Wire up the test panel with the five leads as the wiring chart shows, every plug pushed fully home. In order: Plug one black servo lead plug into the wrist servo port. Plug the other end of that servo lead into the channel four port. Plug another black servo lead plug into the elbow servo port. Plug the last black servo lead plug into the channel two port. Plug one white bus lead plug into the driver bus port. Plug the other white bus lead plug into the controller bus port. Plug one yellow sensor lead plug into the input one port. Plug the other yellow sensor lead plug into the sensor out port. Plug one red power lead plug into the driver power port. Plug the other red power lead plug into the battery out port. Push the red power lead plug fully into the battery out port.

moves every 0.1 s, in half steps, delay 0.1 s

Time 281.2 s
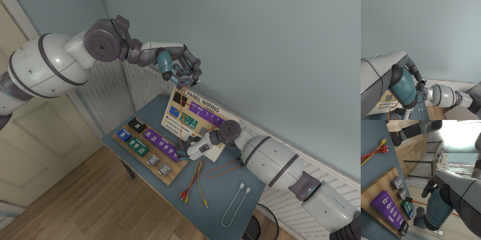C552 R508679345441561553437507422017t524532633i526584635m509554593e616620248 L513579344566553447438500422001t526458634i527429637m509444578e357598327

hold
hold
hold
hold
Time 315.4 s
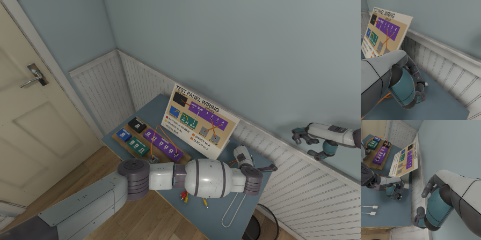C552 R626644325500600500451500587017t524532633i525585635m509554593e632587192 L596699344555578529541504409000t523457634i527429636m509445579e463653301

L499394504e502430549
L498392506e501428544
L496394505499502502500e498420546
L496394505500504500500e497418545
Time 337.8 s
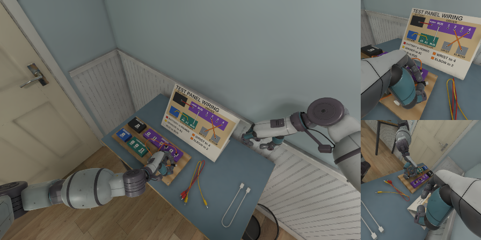C552 R580646328500600500404500529010t525537633i526580635m509555594e631591216 L496710334561579508509504400000t525457634i529430637m509444578e351669283

L497518501t501487493i500512492m500500498e502506492
R500500500 Lt502490495i501509495m500500499e503502499
hold
Lm500500501
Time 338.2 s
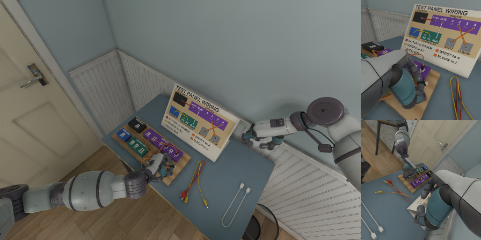C552 R580646329500600500404500529010t525537633i526580635m509555594e631591217 L495714334561579509510504401001t524458634i527430637m509444577e352670281

L500500500
hold
L498506499t501492496i500507496
L495516496t501494497i500506497
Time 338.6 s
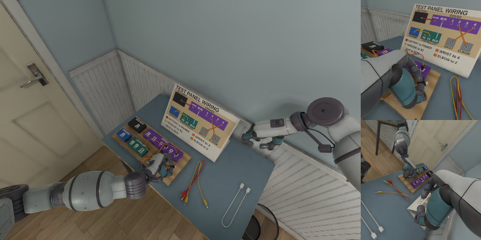C552 R580646328500600500404500529010t525537633i526580635m509555594e631591217 L495714334561579509510504401001t525458634i528430637m509444578e352671281

L495522496499500502500t501495497i500505497
L498520499t501496498i501504498m500501502
L502516501t500496498m500501503
L503516499t500497498i501503498m500501504
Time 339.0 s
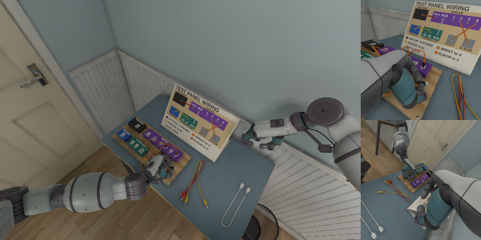C552 R580646328500600500404500529010t525537633i526580635m509555594e631591217 L495717333560579509510504401001t526458634i527430636m509444579e352671279

L504516499m500501504
L504518499e506502502
L504516501i500503499m500500502
L502512501
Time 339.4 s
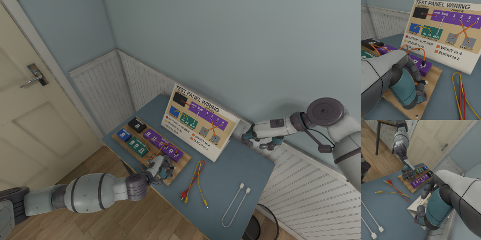C552 R580646328500600500404500529010t525537633i526580635m509555594e631591217 L495719333560579509510504401001t526459633i527429636m509445583e352672279

hold
Lt499496499i501504498
hold
hold
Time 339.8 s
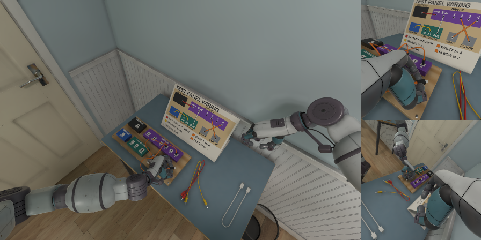C552 R580646328500600500404500529010t525537633i526580635m509555594e631591217 L495720333560579509510504401001t525459633i527429636m509445584e352672279

hold
Lt500492498i501508497m500500501
Lt500486494i502514493
Lt502480490i504519489m500500498
L500502500t502480490m500500496
L500490500499500502500
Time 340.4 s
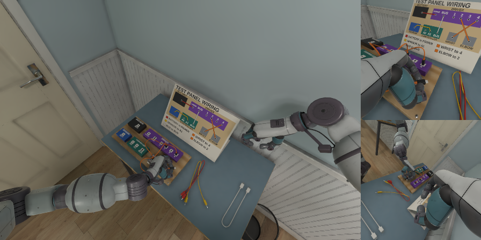C552 R580646328500600500404500529010t525537633i526580635m509555594e631591217 L495720333560579509510504401000t525458633i527430636m509445584e353672279

L498478499500502506500m500500497
L500476500499508516500t502484492i503515491m500499497
L500484500498512527500t501488495i502512494m500499497
L500488500501514532500t501490496i501510495e523472555
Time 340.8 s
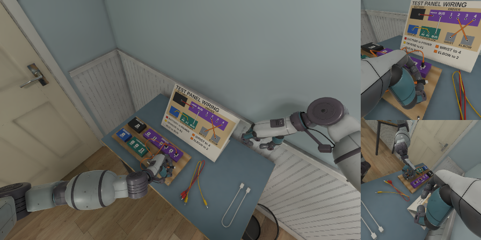C552 R580646328500600500404500529010t525537633i526580635m509555594e631591217 L495716333553584507506504400000t524457633i529430636m509444579e353670282

L500490500502514534500t502488495i501512494e527470556
L500488500501514536500t503486493i503514492
L498488499501516536500t503484492i503516491m500500501
L498490499504516535500t503482491i502517489
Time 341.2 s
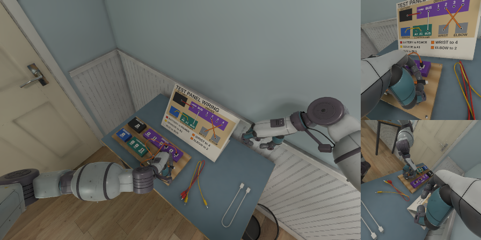C552 R580646329500600500404500529010t525537633i526580635m509555594e631591217 L494714333531595504495506400000t524458633i528430636m509444578e359665293

R500500500 L497490501504514535500t503480490i503519488
L498490499506514535500
L496492499508514534500i502518489e538478541
L496492499508514534500t504480490e538476539
